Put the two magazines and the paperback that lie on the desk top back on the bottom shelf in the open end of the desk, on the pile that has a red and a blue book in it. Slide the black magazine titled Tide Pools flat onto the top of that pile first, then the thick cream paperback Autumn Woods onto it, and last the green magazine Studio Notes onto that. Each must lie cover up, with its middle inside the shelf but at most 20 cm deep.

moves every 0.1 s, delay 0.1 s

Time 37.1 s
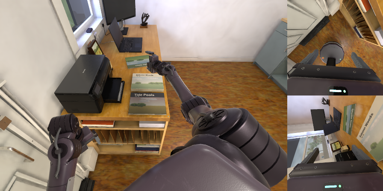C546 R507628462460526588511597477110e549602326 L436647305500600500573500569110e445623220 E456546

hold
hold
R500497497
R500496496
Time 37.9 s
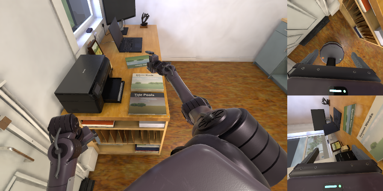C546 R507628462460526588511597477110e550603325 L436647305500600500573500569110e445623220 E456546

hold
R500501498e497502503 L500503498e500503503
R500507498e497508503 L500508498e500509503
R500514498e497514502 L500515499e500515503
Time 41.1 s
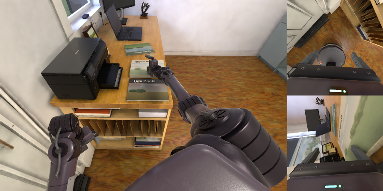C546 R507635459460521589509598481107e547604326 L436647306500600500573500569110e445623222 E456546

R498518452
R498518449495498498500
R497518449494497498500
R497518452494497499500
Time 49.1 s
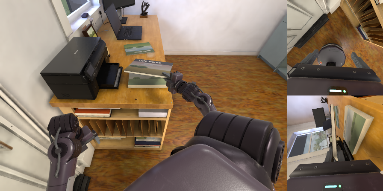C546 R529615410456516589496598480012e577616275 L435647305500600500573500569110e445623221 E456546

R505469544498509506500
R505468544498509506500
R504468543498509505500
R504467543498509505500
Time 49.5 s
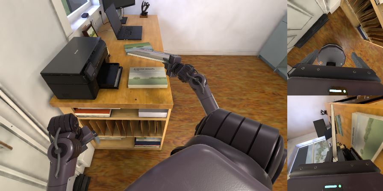C546 R531602432471524593487595471012e573613296 L435647305500600500573500569110e445623221 E456546

R504468543498509505500
R504468543498509505500
R504468543498510505500
R504467543498509505500
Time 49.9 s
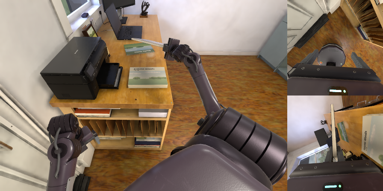C546 R533592449482531593478591466012e567603317 L435647305500600500573500569110e445623220 E456546

R504467543498509505500
R504468541499509504500
R505470538499509504500
R505471534499508504500
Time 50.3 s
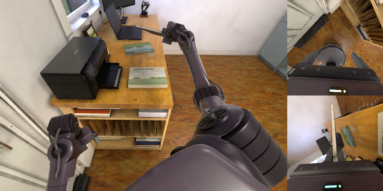C546 R535580468494539592468587461012e556587334 L435647305500600500573500569110e445623220 E456546

R504475528500507503500
R503480520502505502500
R502485515502503501500
R501486514501503501500
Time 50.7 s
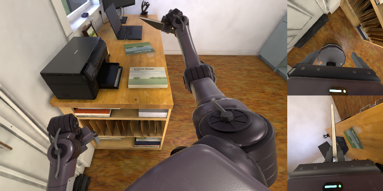C546 R537573479501543590462584461012e546572342 L435647305500600500573500569110e445623220 E456546

R501485514501503502500e473461510
R500486511502503502500
R498490504
hold
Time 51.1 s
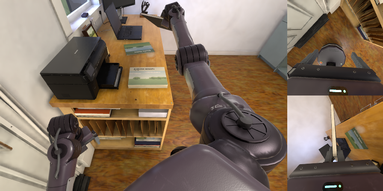C546 R537570485504546589459582460012e538556345 L435647305500600500573500569110e445623220 E456546

hold
R501496496505500500500
hold
hold
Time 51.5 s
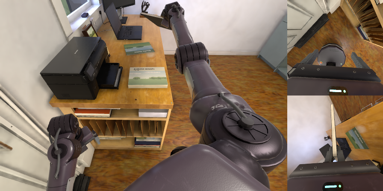C546 R537570485504544590459583461012e538558345 L435647305500600500573500569110e445623220 E456546

R499495496504500500500
R499498496e496496500 L500502498e500502503
R500504496504500500500e496500501 L500508498e500508503
R500510495e497510500 L500514498e500514504
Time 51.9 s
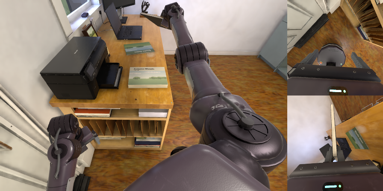C546 R537570486505544590459583461012e538556345 L435647305500600500573500569110e445623220 E456546

R500515495e497519500 L500518499e500518503
R500519495505500500500e497522500 L500522499e501519502
R500519495e498521500 L500522498e501518502
R501516495e498518500 L500519498e500518502
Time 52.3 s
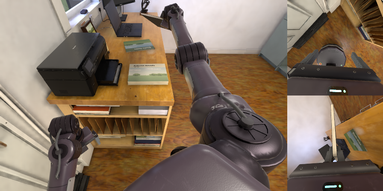C546 R537572486505544590459583462012e538558345 L435649305500600500573500569110e445623219 E456546

R500512494e497516500 L500516498e499518504
R499513494e496517500 L500517498e500518504
R500513495e496517500 L500517499e500518503
R500514495e497517500 L500517499e500518504
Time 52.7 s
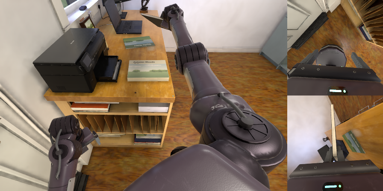C546 R537572486505544590460583462012e538558345 L435649305500600500573500569110e445623219 E456546

R500514495e497517500 L500518499e500518503
R500514495e497517500 L500518498e500518503
R500513495e497517500 L500517498e500518503
R500512495e497517500 L500516498e500518503
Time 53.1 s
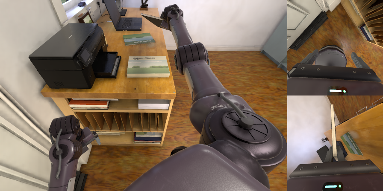C546 R537572486505544590460583462012e538558345 L435649305500600500573500569110e445623219 E456546

R500513495e497518500 L500517498e500518503
R500513495e497517500 L500517498e499518503
R500514495e497517500 L500517499e499518503
R500513495e497517500 L500516499e500518504
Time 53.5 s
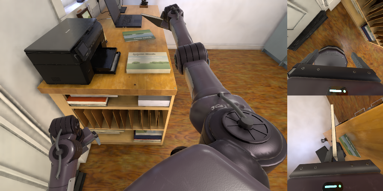C546 R537571486505544590460583462012e538557345 L435648305500600500573500569110e445622220 E456546

R500515495e498518500 L500518498e500519503
R500515495e498518500 L500518498e500519503
R500514495e497518500 L500518499e500518503
R500511495e496516500 L500515499e500517504
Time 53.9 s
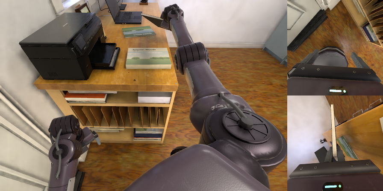C546 R537572486505544590459583462012e538558345 L435649305500600500573500569110e445623220 E456546

R499507495e496512500 L500510498e499517505
Re496505500 L500504498e499510504
Le500503503
R501495495
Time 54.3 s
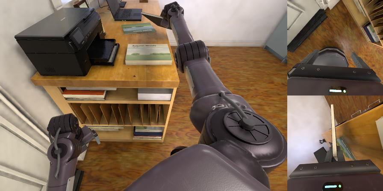C546 R537569485505543590459583462012e539558345 L436646305500600500573500569110e445623220 E456546

hold
hold
R482493495504494494500e490499500 L499500499
R466492492505489488500e489507500 Le500499502
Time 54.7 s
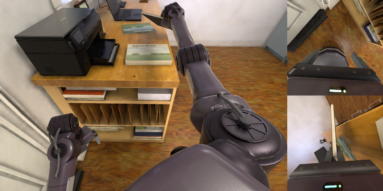C546 R535570485504543590464585461012e538560345 L435648305500600500573500569110e445623220 E456546

R457492490506487487500e492511500
R461495490505488487500e492508500 Le499504503
R461490490505488487500e491501501
R462492490506488487500e490501501 Le499504503
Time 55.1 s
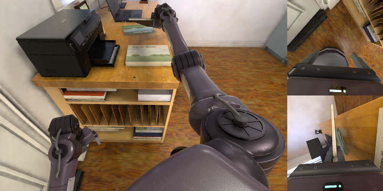C546 R517570482495542590491590457012e535565345 L435649305500600499573500569110e445623220 E456546

R460490491506487487500e488496501
R461494490505487486500e485495501 Le499506504
R461491490505488487500e484490501
R462493490505489488500e483490500 Le499506504
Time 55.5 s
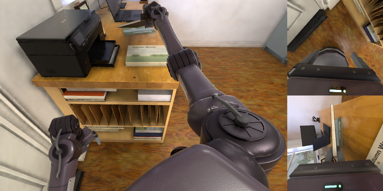C546 R500568480486543589519590460012e531563345 L436649305500600499573500569110e445623220 E456546

R461491490506488489500e480484500
R464494490505488488500e478484499 Le499506504
R466495491505489489500e475479497
R473501492505491491500e475484496 Le499505503
